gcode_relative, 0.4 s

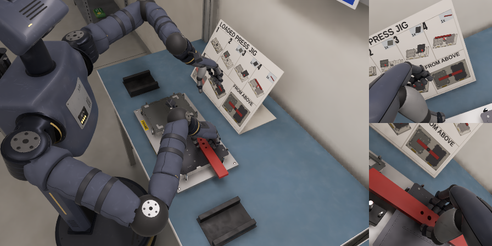R 508 28 60, -1 -1 -100, 87 50 -2, 30, tips 16 26 124, 21 71 125, 4 70 125, -12 70 122, -28 69 109. L 532 213 178, 14 -22 -96, -83 -55 0, 68, tips 15 -5 125, 21 -87 125, 4 -88 125, -12 -89 122, -27 -89 109. Base. Camera 475 -617 897, -4 66 -75, 100 4 -1

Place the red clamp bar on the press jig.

T1 G91 G1 X-1.6 Y2.0 Z36.2 A0.0 B0.0 C0.0 S15.4
T1 M100 (middle) 0.8 0.0 -1.0
T2 G91 G1 X0.0 Y0.0 Z0.0 A0.0 B0.0 C0.0 S67.5
